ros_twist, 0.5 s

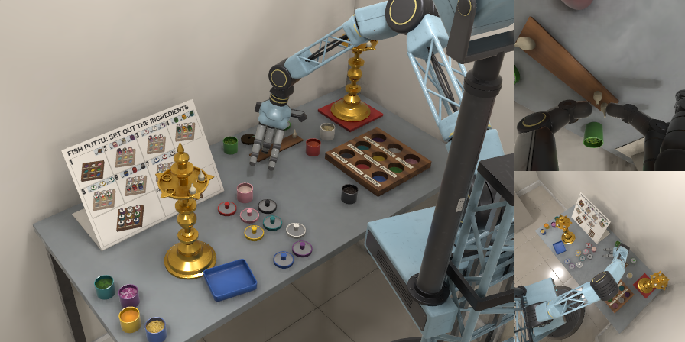R 787 276 42, 8 19 -98, -90 44 1, 21, tips 0 -23 158, 30 124 157, 0 21 160, -30 125 157. Base. Camera -792 842 1284, 74 -25 -63, -32 -95 0

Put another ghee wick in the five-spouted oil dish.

twist: {linear: {x: -0.001, y: -0.001, z: -0.039}, angular: {x: 0.00, y: 0.00, z: 0.00}}
gripper: {position: 0.013}
thumb: {thumb_x: 0.000, thumb_y: 0.009, thumb_z: 0.000}
index: {index_x: 0.000, index_y: 0.000, index_z: 0.000}
middle: {middle_x: 0.000, middle_y: -0.010, middle_z: 0.000}
ring: {ring_x: 0.000, ring_y: 0.000, ring_z: 0.000}
cmd_vel: {linear: {x: 0.000, y: 0.000}, angular: {z: 0.000}}
